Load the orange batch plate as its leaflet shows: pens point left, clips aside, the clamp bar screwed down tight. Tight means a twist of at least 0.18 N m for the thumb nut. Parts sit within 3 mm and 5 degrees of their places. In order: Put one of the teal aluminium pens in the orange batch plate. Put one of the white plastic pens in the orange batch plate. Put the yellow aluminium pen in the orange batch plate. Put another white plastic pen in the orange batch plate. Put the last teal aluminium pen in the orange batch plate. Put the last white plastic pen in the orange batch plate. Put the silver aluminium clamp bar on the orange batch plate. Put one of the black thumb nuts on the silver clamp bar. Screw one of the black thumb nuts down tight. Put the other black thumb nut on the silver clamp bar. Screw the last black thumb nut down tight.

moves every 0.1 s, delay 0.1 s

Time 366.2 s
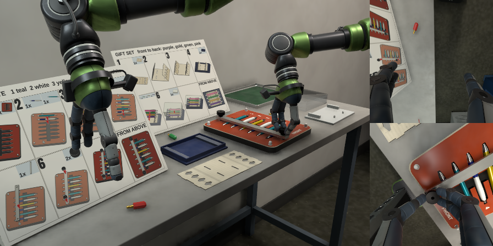C521 R574602501500600505476495597018t500482645i512517646m488517646e654525515 L462570389500600500557499418126t500575645i512426647m488426647e533491427

R501499500500558501500
R501499500500558502500
R501499500500559502500
R501499500500559502500
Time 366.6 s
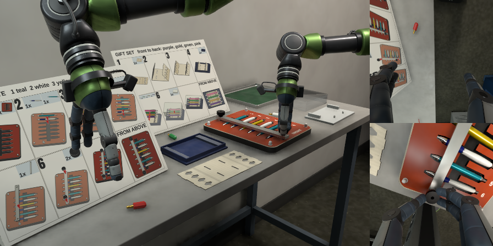C521 R573602501503600504537495593018t500482645i512517646m488517646e664529514 L462570389500600500557499418126t500575645i512426647m488426647e533491427

R500499500500559502500
R500499500500554502500
R500498500501545502500
R500498500501532502500
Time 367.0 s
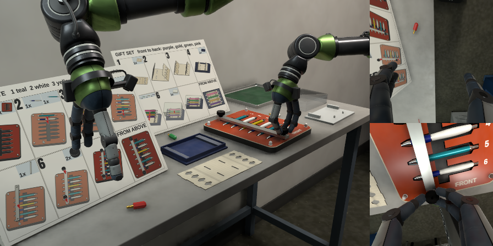C521 R573602501505600502584495553018t500482645i512517646m488516646e671532513 L462570389500600500557499418126t500575645i512426647m488426647e533491428

R500498500501519502500
hold
hold
hold
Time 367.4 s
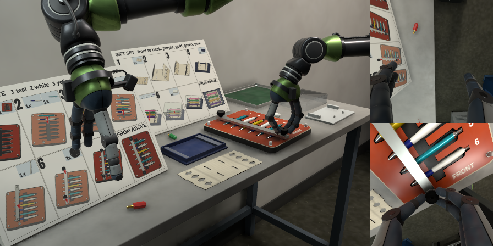C521 R573602501505600500596495528018t500482645i512517646m488516646e673533512 L462570389500600500557499418126t500575645i512426647m488426647e533491428

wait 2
Rt500503499i500497499m500497499
Rt500499500i500499500m500499500
Rt500498500i500502500m500502500
Rt500497500i500503500m500503500
Rt500497500i500504500m500504500
Rt500494500i500507500m500508500
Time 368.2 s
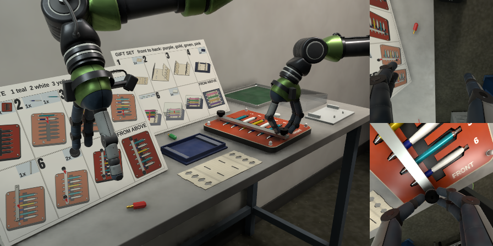C521 R573602501504600500596496527022t500479645i512519646m488518646e674533512 L462570389500600500557500418126t500575645i512426647m488426647e533491428

Ri500507500
Rt500496500m500506500
Ri500502500
hold
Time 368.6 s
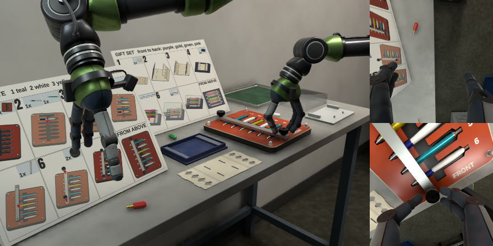C521 R573602501504600501596496527035t500474645i512526646m488525647e674533512 L462570389500600500557500418126t500575645i512426647m488426647e533491427

R502499500500496500500
R502498499500488500500
R502497499500474500500
R502498499500457500500
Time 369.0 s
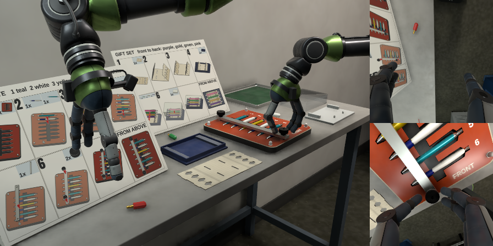C521 R573602501504600501595496530036t500473645i512526646m488526647e673533512 L462570389500600500557500418126t500575645i512426647m488426647e533491428

R502499499500443500500
R502499499500435500500
R502498499499431501500
R502499499499430501500
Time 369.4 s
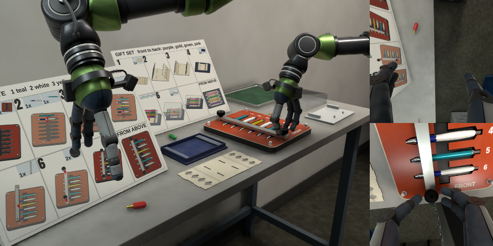C521 R574601501504600504568494573036t500473645i512526646m488527647e669531514 L462570389500600500557500418126t500575645i512426647m488426647e533491428

R502499499499429500500
R502499499499430500500
R502498499499430499500
R502498499499430499500
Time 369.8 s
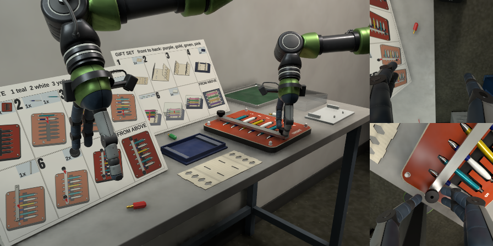C521 R574602501500600505499495600036t500473645i512526646m488527647e659527515 L462570389500600500557500418126t500575645i512426647m488426647e533491428

R502498499500430499500
R503498500500430499500
R503499501500430499500
R503499501500430499500
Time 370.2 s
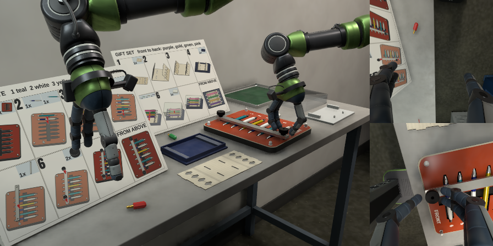C521 R574601501496600504431495572036t500473645i512526646m488527647e648521513 L462570389500600500557499418126t500575645i512426647m488426647e533491428

R502499501500430499500
R502498501500430499500
R501498501500429499500
R502498500501429499500
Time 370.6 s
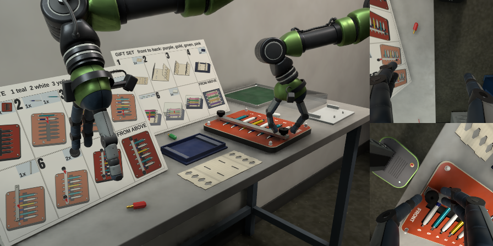C521 R574602502495600500400495506036t500473645i512526646m488527647e641516509 L462570389500600500557499418126t500575645i512426647m488426647e533491428

R501498500501430500500
R502498500501430500500
R502499501501430500500
R502499501501430500500
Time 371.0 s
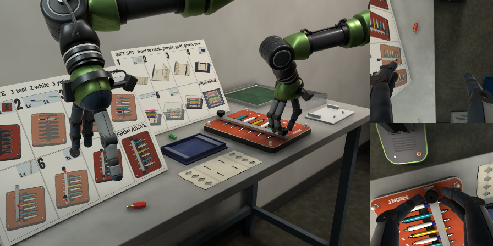C521 R574601502496600497423495436036t500473645i512526646m488527647e644518505 L462570389500600500557499418126t500575645i512426647m488426647e533491428

R502499501501430500500
R502499501501429500500
R501499500501429501500
R501499499501429501500
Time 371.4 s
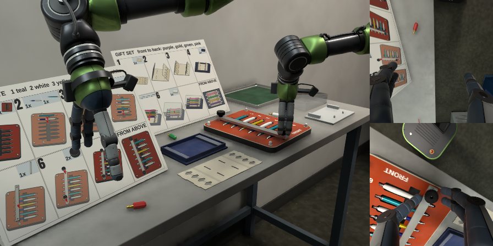C521 R574601502500600495488495401036t500473645i512526646m488527647e654524505 L462570389500600500557500418126t500575645i512426647m488426647e533491428

R501499499501430501500
R501499500501430501500
R500499500500430501500
R500499499500430501500
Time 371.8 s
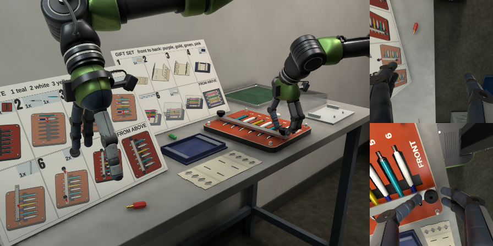C521 R574601502504600496559495420036t500473645i512526646m488527647e666530507 L462570389500600500557500418126t500575645i512426647m488426647e533491428

R500500499500437502500
R500501500500450502500
R500501500500466502500
hold
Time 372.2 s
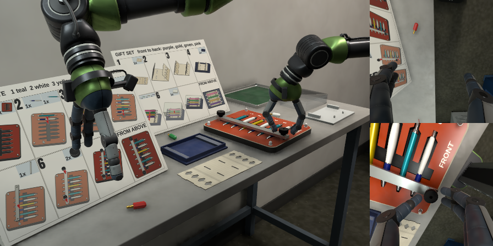C521 R574602501505600499597495476036t500473645i512526646m488527647e673532510 L462570389500600500557499418126t500575645i512426647m488426647e533491428

hold
hold
hold
hold
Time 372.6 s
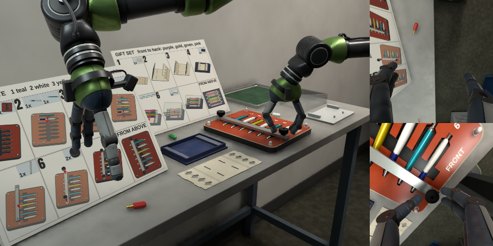C521 R573602501504600500600496492036t500473645i512526646m488527647e674533511 L462570389500600500557500418126t500575645i512426647m488426647e533491428

Rt500503500i500496500m500496500
Rt500504500m500495500
Ri500496500m500495500
Rt500504500i500496500m500495500
Rt500504500i500496500m500495500
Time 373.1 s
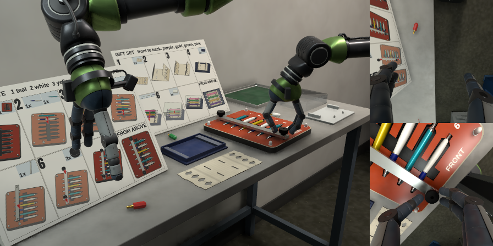C521 R573602502504600500600496492029t500476645i512523646m488522647e674533511 L462570389500600500557500418126t500575645i512426647m488426647e533491428

Rt500504500i500496500m500495500
Rt500504500i500496500m500495500
Rt500499500i500496500m500495500
Rt500501500i500499500m500499500
Rt500505499i500497499m500497499
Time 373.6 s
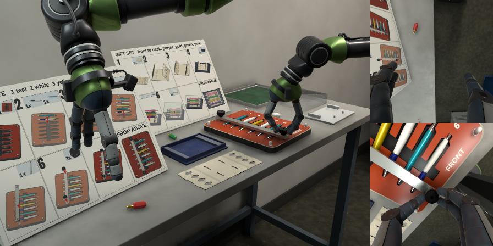C521 R573602501504600500600496492022t500479645i512519647m488517647e674533511 L462570389500600500557500418126t500575645i512426647m488426647e533491428

Rt500509497i500495498m500495497
Rm500494497
R501499500500501500500t500509497i500493498m500493498
R502499500500508500500
R502499500500518500500
R502499501500533500500
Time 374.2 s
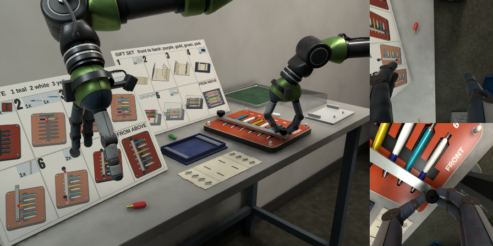C521 R573602501504600500599496488019t500481645i512518646m488516647e674533511 L462570389500600500557500418126t500575645i512426647m488426647e533491428

R502499501500545500500
R502500501500553500500
R503500501500556501500
R503500500501558501500
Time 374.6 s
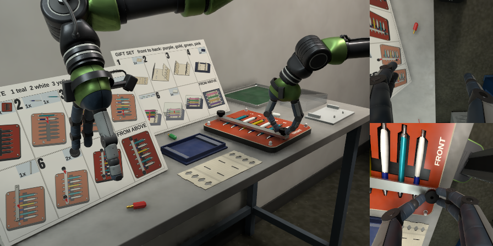C521 R573602502504600497584495446019t500481645i512517646m488516647e671532509 L462570389500600500557499418126t500575645i512426647m488426647e533491428

R503500500501558500500
R503499500501559500500
R503499500501558500500
R503499500501558500500
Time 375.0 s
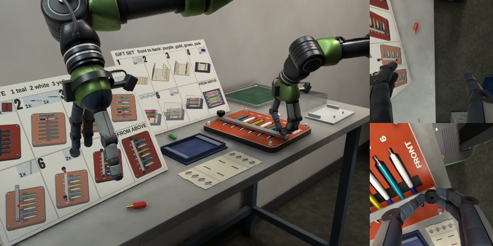C521 R573602502501600495537495407018t500481645i512517646m488516647e664529506 L462570389500600500557499418126t500575645i512426647m488426647e533491428

R503499500500558499500
R503499500500559499500
R504499499500559499500
R504499499500558499500t500508498i500496499m500495499
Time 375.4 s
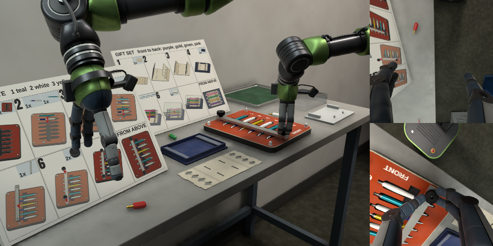C521 R574602502498600496475495403018t500481645i512517646m488516647e654524504 L462570389500600500557499418126t500575645i512426647m488426647e533491428

R504499499500558499500t500507498m500496499
R504499499500558499500t500508498m500495498
R503499498500558499500t500507498i500497499m500495498
R503499498500558500500t500506498m500495498
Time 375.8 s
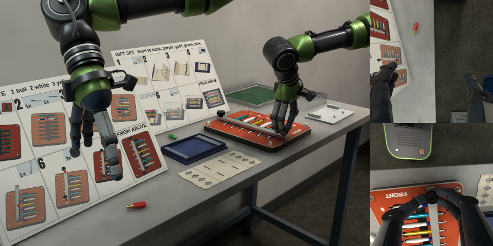C521 R574602502496600498423495436018t500481645i512517646m488516647e645518505 L462570389500600500557499418126t500575645i512426647m488426647e533491428

R503499498499558500500
R503500498499558500500t500508498i500496499m500494498
R503500498499558500500t500508497m500493497
R502500498499558499500
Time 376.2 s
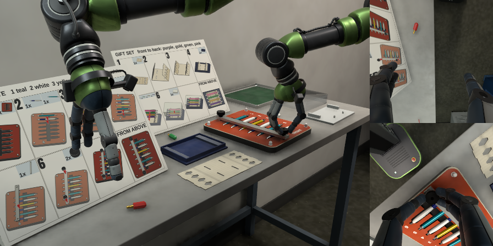C521 R574602501495600500400495493018t500482645i512517646m488517647e641515508 L462570389500600500557499418126t500575645i512426647m488426647e533491428

R502499498499558499500m500492497
R501499498499558500500
R501499498499558500500
R501499497499558500500
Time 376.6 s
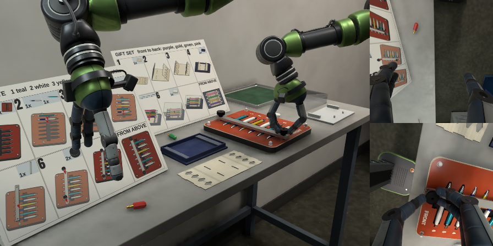C521 R574602501496600503415495553018t500482645i512517646m488517646e643517512 L462570389500600500557499418126t500575645i512426647m488426647e533491428

R501499498499558500500
R501499498499558500500
R501499498499558500500
R501499498500558500500t500506498i500494498
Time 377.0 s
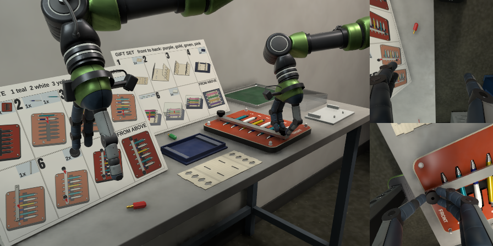C521 R574602501499600504462495592018t500483644i512517646m488517646e651523514 L462570389500600500557499418126t500575645i512426647m488426647e533491428

R501498499500558500500
R501499499500558501500
R501499499500559501500
R501499499500558501500
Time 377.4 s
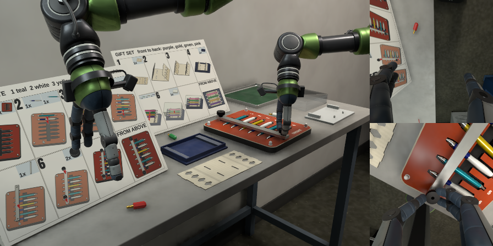C521 R573602501502600505523495597018t500483644i512517646m488517646e661528515 L462570389500600500557499418126t500575645i512426647m488426647e533491427

R501499500500558501500
R501499500500558501500
R501499500500557501500
R501499500500550502500
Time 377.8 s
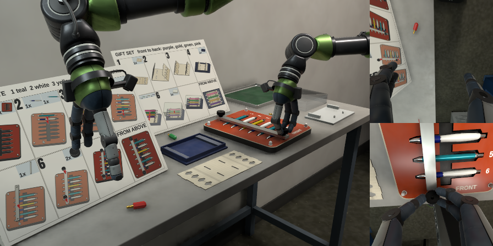C521 R573602501505600503576495565018t500482645i512517646m488517646e669531514 L462570389500600500557499418126t500575645i512426647m488426647e533491427

R502499499500540502500
R502498499501525502500
R502498499501513501500
hold
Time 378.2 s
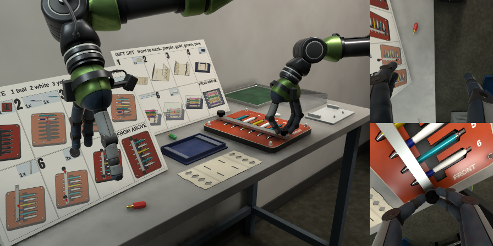C521 R573602501504600500596496529018t500482645i512517646m488516646e674533512 L462570389500600500557499418126t500575645i512426647m488426647e533491428

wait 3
Rt500505499i500496499m500495499
Rt500502500i500499500m500498500
Rt500499500i500501500m500501500
Rt500498500i500502500m500502500
